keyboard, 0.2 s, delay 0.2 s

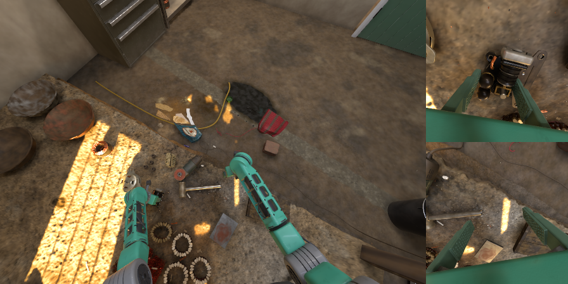R 121 879 147, 0 100 0, 97 0 25, 104. L -374 1024 16, 0 100 -1, 96 0 -30, 64. Camera 1066, 0 93 36, 100 0 0

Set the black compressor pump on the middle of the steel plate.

L> d4 r21 s2 x39
